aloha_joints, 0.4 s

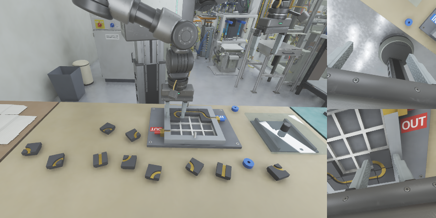R joints 93 6 -114 90 -66 2 13, 511 -64 894, 1 0 -100, -33 -94 0, 47. L joints 125 47 -121 118 -76 19 157, 460 339 1091, 0 0 -100, 0 -100 0, 110. Torso joints 783. Base. Camera 961 -277 1265, -77 28 -57, 33 94 2
[2.189, 0.819, -2.106, 2.063, -1.322, 0.331, 2.745, 1.00, 1.615, 0.106, -1.989, 1.573, -1.156, 0.035, 0.232, 0.43, 0.783, 0.000, 0.000, 0.000]

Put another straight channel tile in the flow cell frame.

[2.189, 0.819, -2.106, 2.064, -1.322, 0.331, 2.745, 1.00, 1.623, 0.106, -1.984, 1.577, -1.162, 0.042, 0.235, 0.48, 0.783, 0.000, 0.000, 0.000]
